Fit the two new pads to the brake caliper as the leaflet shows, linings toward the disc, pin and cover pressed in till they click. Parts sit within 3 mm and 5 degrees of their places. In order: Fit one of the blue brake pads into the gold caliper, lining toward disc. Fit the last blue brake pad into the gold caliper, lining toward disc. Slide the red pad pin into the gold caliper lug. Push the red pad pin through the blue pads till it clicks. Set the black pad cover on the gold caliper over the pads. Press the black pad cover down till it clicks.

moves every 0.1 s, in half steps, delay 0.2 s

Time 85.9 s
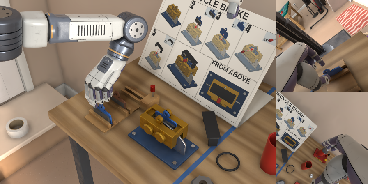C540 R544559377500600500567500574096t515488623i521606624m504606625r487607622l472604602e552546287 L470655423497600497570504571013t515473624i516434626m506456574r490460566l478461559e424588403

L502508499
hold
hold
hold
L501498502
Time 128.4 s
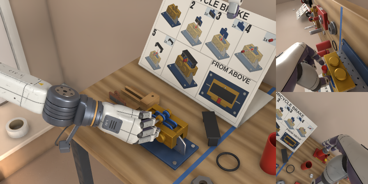C540 R544559377500600500567500574096t515488623i521606624m504606625r487607622l472604602e552546287 L503648392565547560432500573016t515475624i515431625m506457573r490459564l478461557e381599403

L492498491505504497500
L488498489506506494500
L487500487507508493500
L485502488509510492500
L487500487509512492500
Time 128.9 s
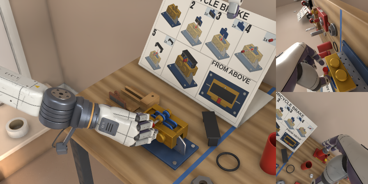C540 R544559377500600500567500574096t515488623i521606624m504606625r487607622l472604602e552546287 L501647390567544560434499575015t515474624i515431625m506457574r490460566l478461559e379600402

L486500485508510490500
L486500485508510490500
L485502488507508493500
L488500493507508496500
L494500494505506497500
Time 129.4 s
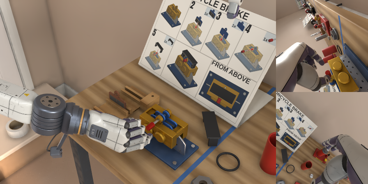C540 R544559377500600500567500574096t515488623i521606624m504606625r487607622l472604602e552546287 L498647386575534557440499580015t515474624i515431625m506457574r490460566l478461559e372605398

L499500498
hold
hold
hold
Lt502500500i500498500
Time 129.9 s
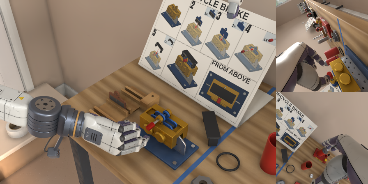C540 R544559377500600500567500574096t515488623i521606624m504606625r487607622l472604602e552546287 L497647385578530555443497582015t515474624i515431625m506457574r490460566l478461559e369607396

Lt522493500i500488501m500499512r500500504l501500501
Lt544471489i500455493m498479541r499496526l500501512
Lt548451472i507441482m496429547r496461552l495486536
Lt527441458i508448476m499398516r493409536l484445540
Lt495447459i509469478m501419488r494405504l479423516
Lt486468475i506487488r497440481l484436490
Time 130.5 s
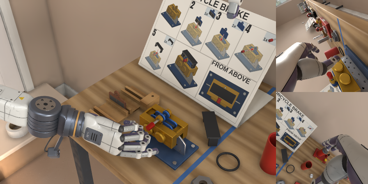C540 R544559377500600500567500574096t515488623i521606624m504606625r487607622l472604602e552546287 L497647385578530555443497582028t567438607i519379615m503412626r487441611l478455587e369607396

Lt492487488i503497497m500491493r499481487l495474487
Lt498502501i496517515m499512509r500501501l500492493
Lt497518511i491548528m499560518r502534517l503512508
Lt487533514i493577524m501595490r505582505l510551512
Lt475543506i497569510m502582461r506588469l517575486
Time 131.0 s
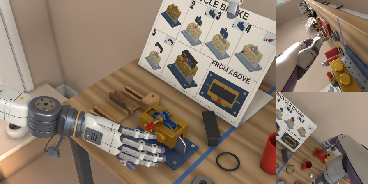C540 R544559377500600500567500574096t515488623i521606624m504606625r487607622l472604602e552546287 L497647385578530555443497582019t558400576i523369609m504362615r483363606l459382590e369607396

Lt471539495i499543499m502540452r505558447l514560462
Li501520496l512524463
Lt488513496i500507498m501501491
Lm501500497r500500496l501501494
L501500502t498502499i500503499l500500496
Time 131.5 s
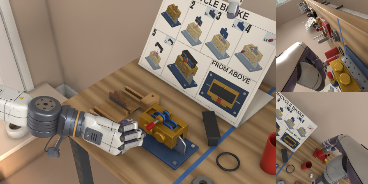C540 R544559377500600500567500574096t515488623i521606624m504606625r487607622l472604602e552546287 L497647385578530555443497582000t526453582i517448626m506456576r490460569l478461565e369607396

L502502506t499501499m500500499
L504502509
L505502511l500500499
L505500511t499500500
L502500511
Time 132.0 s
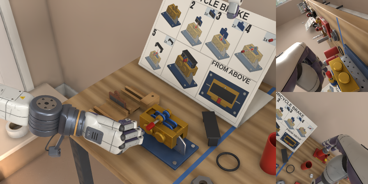C540 R544559377500600500567500574096t515488623i521606624m504606625r487607622l472604602e552546287 L497647386578530555443497582000t522456580i517453624m506456574r490460567l478461560e369607396

L504500509
L504500509
L506500506
L506500506
L506500506
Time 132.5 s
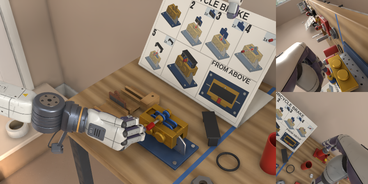C540 R544559377500600500567500574096t515488623i521606624m504606625r487607622l472604602e552546287 L498647389578530555443497582000t521456580i517453624m506456574r490460567l478461560e370607397

L504500507
L504500507
L505502508i499498501
L508502509
hold
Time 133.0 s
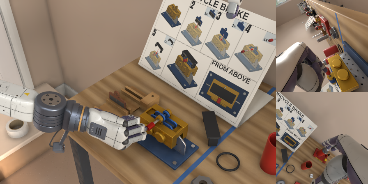C540 R543559377500600500567500574096t515488623i521606624m504606625r487607622l472604602e552546287 L499647389578530554444497583000t521456580i518454624m506456574r490460567l478461560e371607397

L509500513
L511500517i499497501
L512502518
L513502516i500498501
L510502512
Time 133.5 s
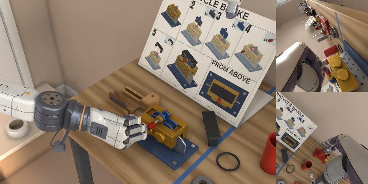C540 R543559376500600500567500574096t515488623i521606624m504606625r487607622l472604602e552546287 L500647390578530554444497583000t521456580i517452624m506456574r490460567l478461560e372607397

L510500512
L510500512i499498501
L512502514
L512502514
L510502515
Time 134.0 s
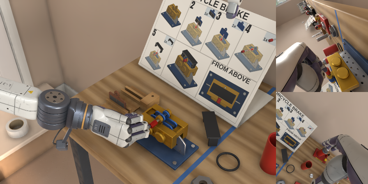C540 R543559376500600500567500574096t515488623i521606624m504606625r487607622l472604602e552546287 L501647391578530554444497583000t521456580i517453624m506456574r490460567l478461560e373606398

L509502513
L509502511
L509500511
L510502512500498500500
L510502515
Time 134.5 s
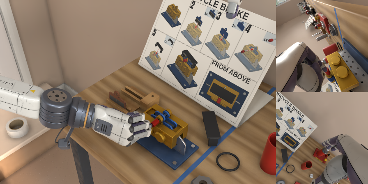C540 R543559376500600500567500574096t515488623i521606624m504606625r487607622l472604602e552546287 L502647392578530554444498583000t521456580i517452624m506456574r490460567l478461560e374606398

L510502515
L510502515
L511502517
L512502518
hold
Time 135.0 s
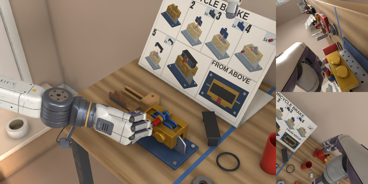C540 R543559376500600500567500574096t515488623i521606624m504606625r487607622l472604602e552546287 L502647392579530554444498583000t521456580i517453624m506456574r490460567l478461560e374607398

hold
L509502513
L505502511
L502502503
L499502498
L498502494495492503500
L498500489491486508500i500499500
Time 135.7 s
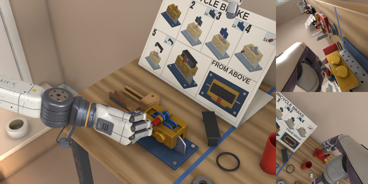C540 R543559377500600500567500574096t515488623i521606624m504606625r487607622l472604602e552546287 L502647392578530554444498583000t521456580i517453624m506456574r490460567l478461560e374607398

L498498487488484510500i500501500
L500498488489484512500
L498500489489484512500i500501500
L496500491490484511500
L496500493493490507500
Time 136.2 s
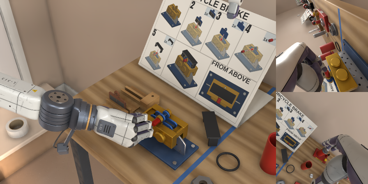C540 R544559377500600500568500574096t515488623i521606624m504606625r487607622l472604602e552546287 L502647390570539560436499577000t521456580i517451625m506456574r490460566l478461560e377603401

hold
L500500500
hold
hold
Lt500500502i499497501
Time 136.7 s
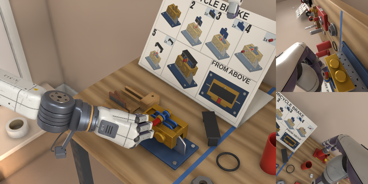C540 R544559377500600500567500574096t515488623i521606624m504606625r487607622l472604602e552546287 L501648389564545562430500572000t521456580i517452625m506456574r490460566l478461560e379601402

Lt499502518i498483504
Lt497519538i497463503
Lt496542540i499456500l501500500
Lt496552523i500460495
Lt498536506i501474495
Lt499517498
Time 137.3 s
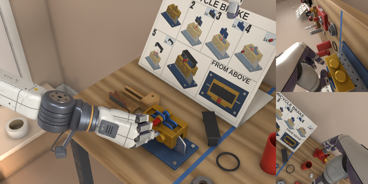C540 R544559377500600500567500574096t515488623i521606624m504606625r487607622l472604602e552546287 L501648389564545562430500572020t518473618i515421629m506456574r490460566l478461559e379601402

Lt499507498i500493498
hold
L501500502t500486501i500511501
L503500505t500483501i500512501
L505500508t500485501i500513501
